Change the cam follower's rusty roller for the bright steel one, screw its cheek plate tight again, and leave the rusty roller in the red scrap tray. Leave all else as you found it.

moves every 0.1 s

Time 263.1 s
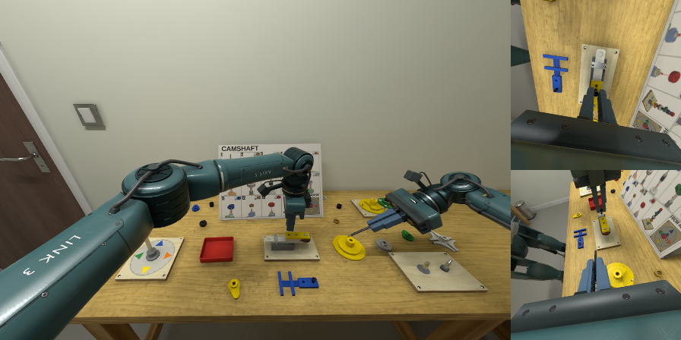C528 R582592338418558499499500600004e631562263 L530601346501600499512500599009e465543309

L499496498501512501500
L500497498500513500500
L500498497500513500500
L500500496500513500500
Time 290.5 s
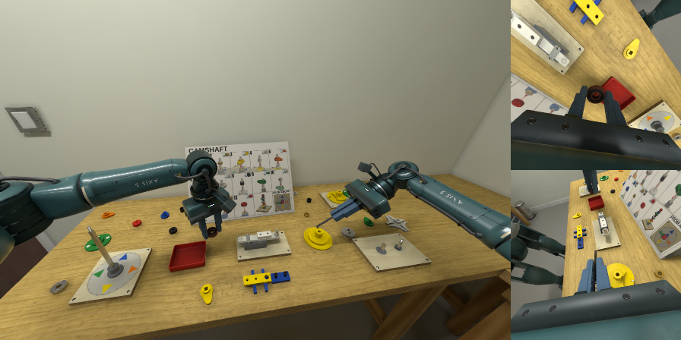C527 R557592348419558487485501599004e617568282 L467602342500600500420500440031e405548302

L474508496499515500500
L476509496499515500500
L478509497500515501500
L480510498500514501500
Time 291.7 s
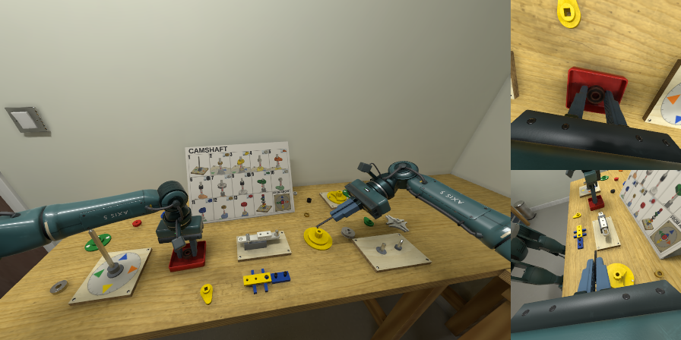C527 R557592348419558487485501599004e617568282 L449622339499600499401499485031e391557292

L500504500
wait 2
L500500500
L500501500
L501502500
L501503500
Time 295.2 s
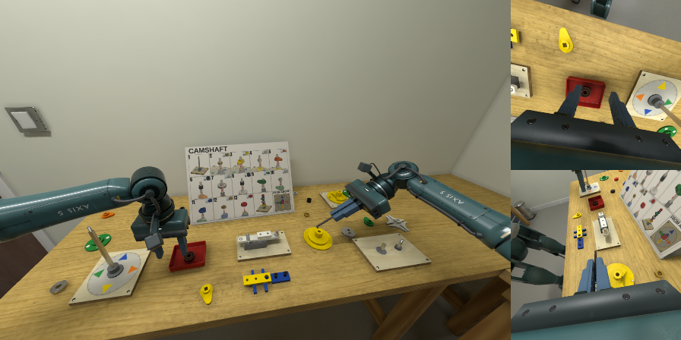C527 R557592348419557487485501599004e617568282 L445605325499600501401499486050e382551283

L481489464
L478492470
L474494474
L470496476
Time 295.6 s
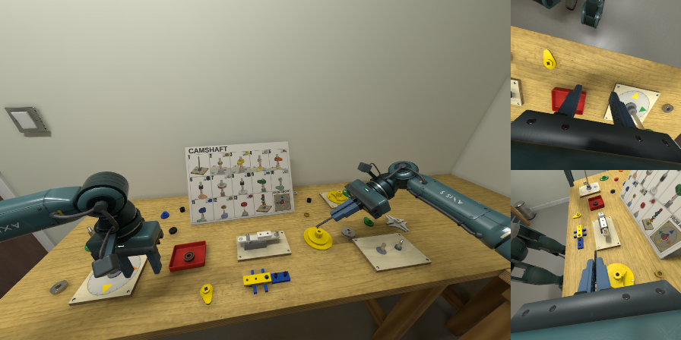C527 R557592348419557487485501599004e617568282 L435601311499600501401500486050e373549268

L467497480
L463498481
L460499483
L457499484
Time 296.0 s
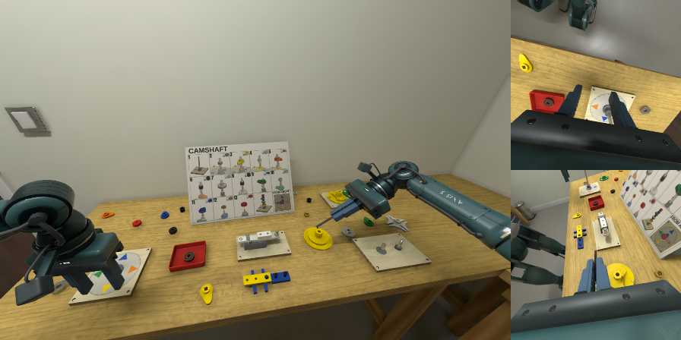C527 R557592348419558487485501599004e617568282 L419599303500600501401500486050e366549248

L456500489
L457501493
L455501499
L452502503
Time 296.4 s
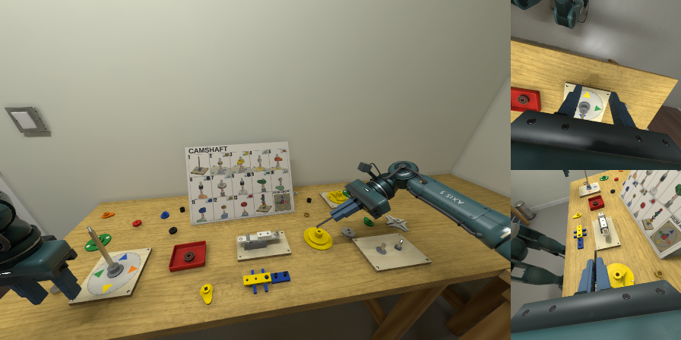C527 R557592348419558487485501599004e617568282 L399600300500600501401500486050e365549232

L451504505
L453505508500500500500
L460506510
L469507512
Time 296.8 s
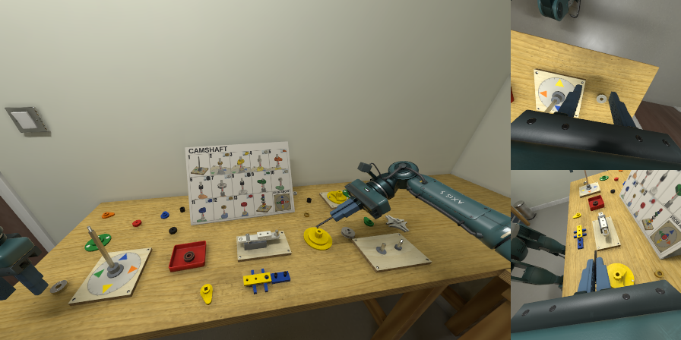C527 R557592348419558487485501599004e617568282 L379602303500600500401500486050e365548229

L479508514
L486509515
L492513517
L496517517
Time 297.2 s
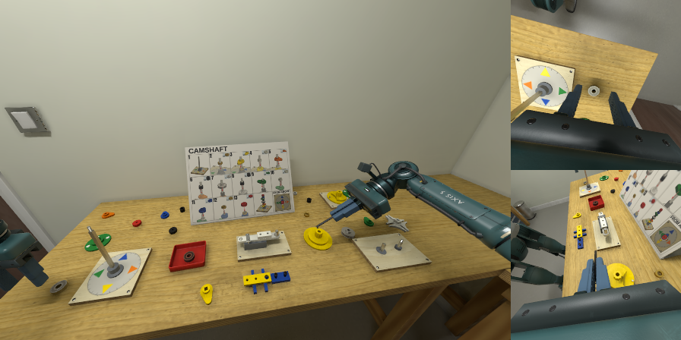C527 R557592348419558487485501599004e617568282 L372606309500600500401500486050e365549234

L497520516
L498523516
L498523515
L498520513
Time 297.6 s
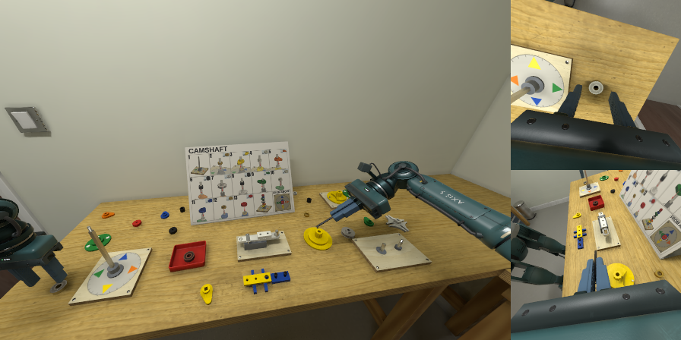C527 R557592348419558487485501599004e617568282 L370616316500600500401500486050e365551242

L499511507
hold
hold
hold
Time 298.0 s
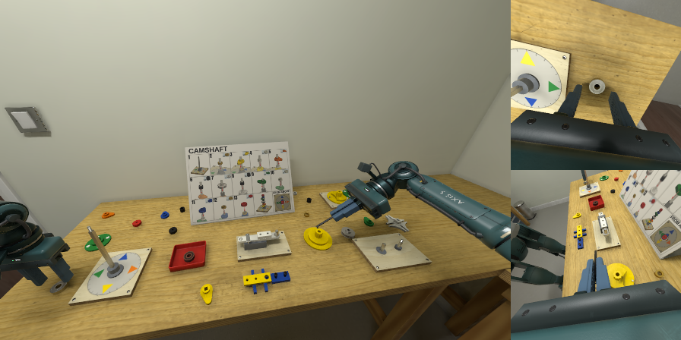C527 R557592348419558487485501599004e617568282 L370619318500600500401500486050e366551244

hold
L499502499500500500494
L499505498
L499508498
L499509498500499500500
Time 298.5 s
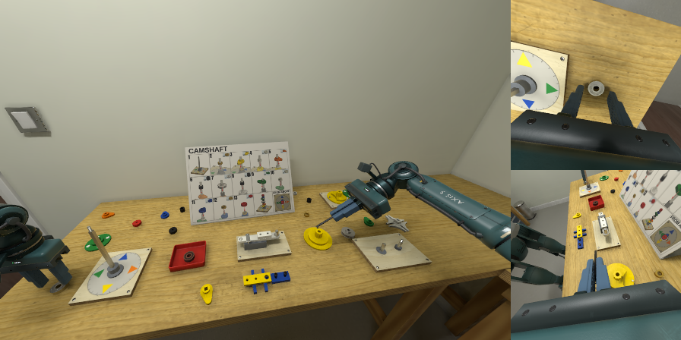C527 R557592348419558487485501599004e617568282 L370621318500600500401500486044e366552244

L500509498
L500509499
L500508500
L500506500
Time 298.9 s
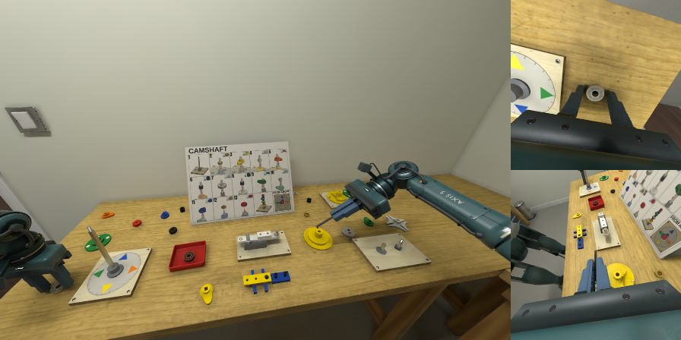C527 R557592348419558487485501599004e617568282 L370625317500600500401500485044e366552244

L500504500
hold
hold
hold
L500500500500500500492
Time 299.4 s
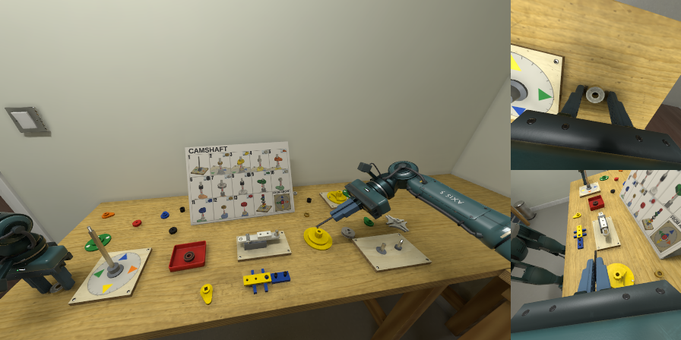C527 R557592348419558487485501599004e617568282 L370626317500600500401500485044e366552244

hold
hold
L500500500500500500492
hold
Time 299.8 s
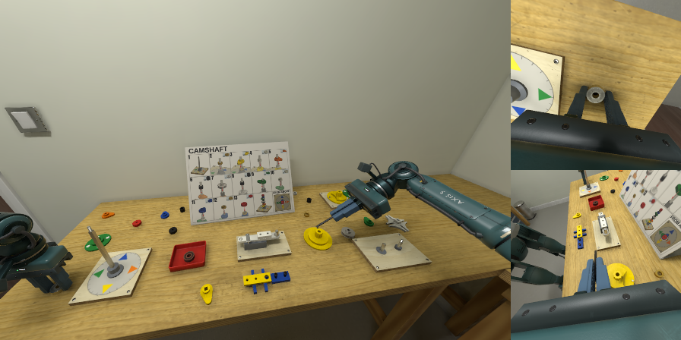C527 R557592348419558487485501599004e617568282 L370626317500600500401500485031e366552244

L500500500500500500492
hold
hold
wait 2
L500490499
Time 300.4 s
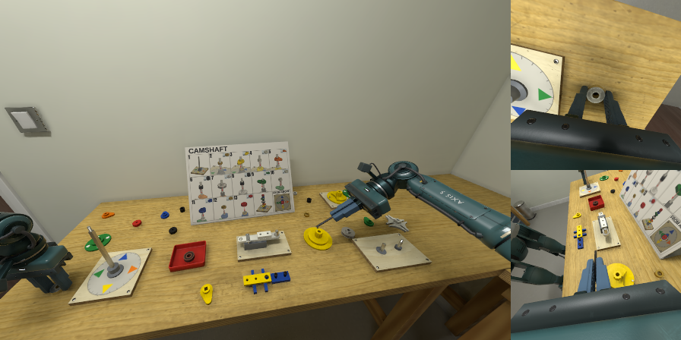C527 R557592348419558487485501599004e617568282 L370626317500600500401500485031e366552244

L500481499
L501476499
L502475498500499500500
L502475493499498500500
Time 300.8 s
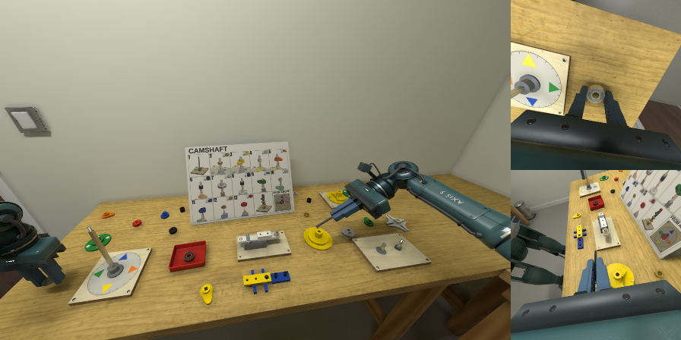C527 R557592348419558487485501599004e617568282 L370616316500600500401500484031e365551242

L502474488499497500500
L503476483500497500500
L503479479500497500500
L505484480500496500500
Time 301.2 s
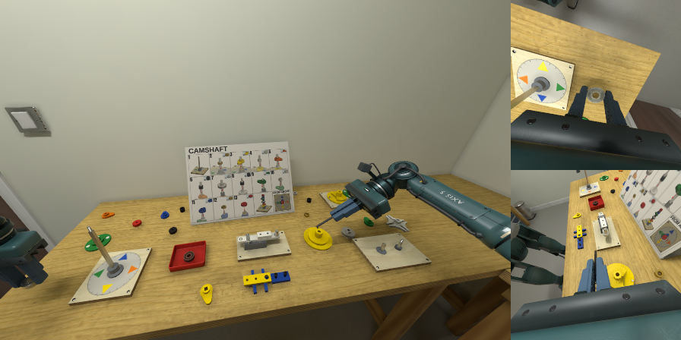C527 R557592348419558487485501599004e617568282 L371605309499600500402499480031e365549234

L508489483499496500500
L516493485499495500500
L526495486500495500500
L534496487500495500500
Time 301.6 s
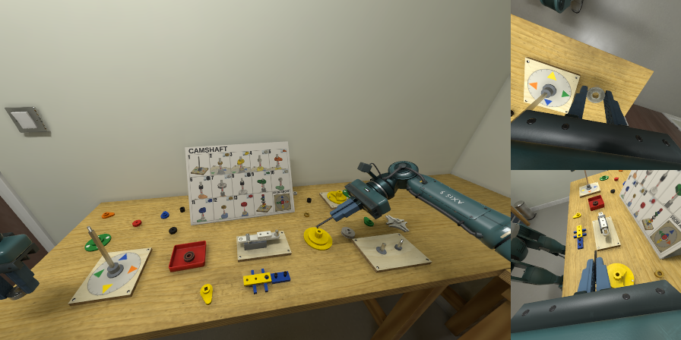C527 R557592348419558487484501599004e617568282 L379602302499600500404499473031e365547228

L540497489500494499500
L545498491500494499500
L547497494500494499500
L544496498499493500500
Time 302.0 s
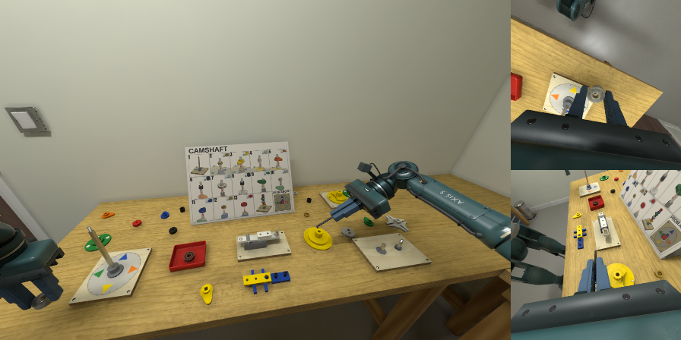C527 R557592348419558487484501599004e617568282 L398600298499600500407499464031e365548230

L540496503499493500500
L539497507500491499500
L537498509500489499500
L539498512500488500500e505504542
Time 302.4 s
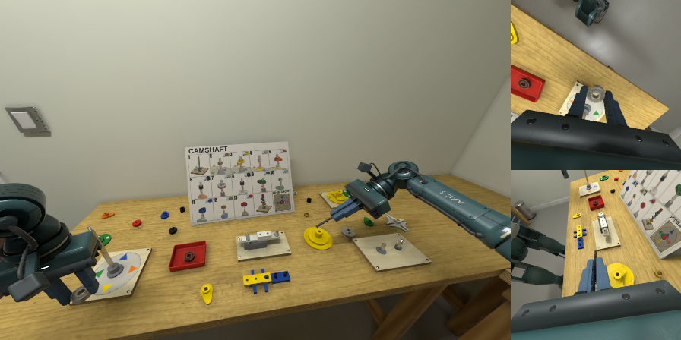C527 R557592348419558487485501599004e617568282 L415599301499600499413499451031e366550244

L539497515500488500500e509502545
L539498516501488500500e512501545
L539500516500488500500
L539499517500488499500
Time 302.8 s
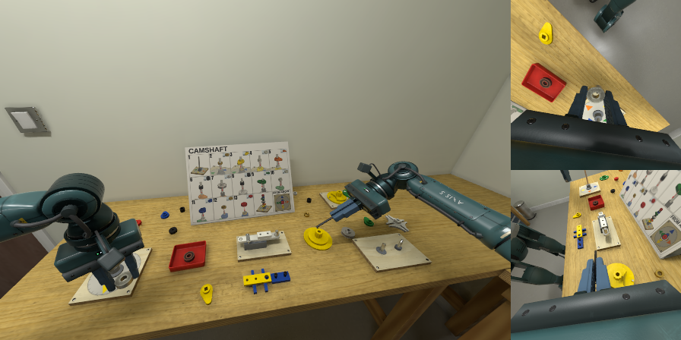C527 R557593348419558487485501599004e617568282 L430598307499600500422499438031e371551265

L538498516500488499500
L538498515501487500500
L539499515501487500500
L539500515500487500500
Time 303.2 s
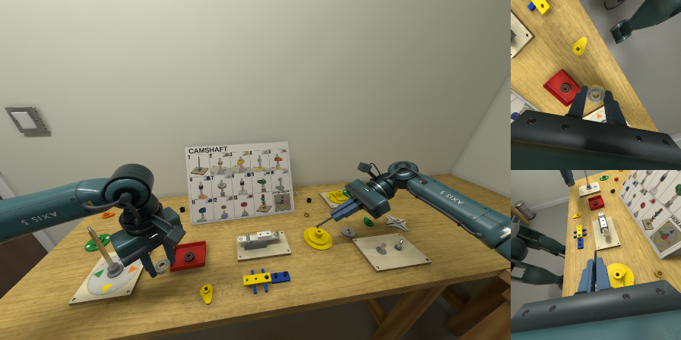C527 R557592348419558487485501599004e617568282 L450598315499600499437499422031e382552283

L537500516500487500500
L537500518501487499500
L536501520501487499500e531497526
L535500521500487500500
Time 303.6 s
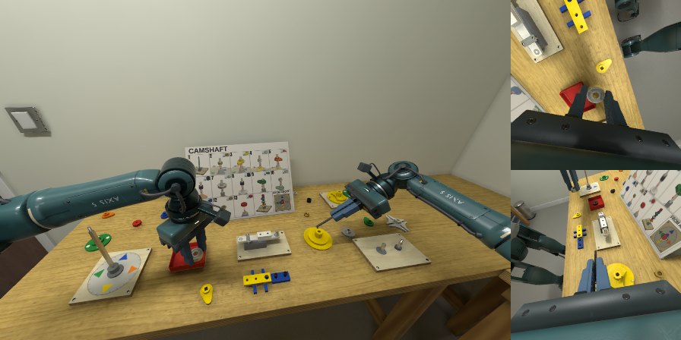C527 R557592348419558487485501599004e617568282 L466598323499600499454499411031e396552296

L534499521500487500500
L533500521501487500500
L532502521501487500500
L531503520501488499500
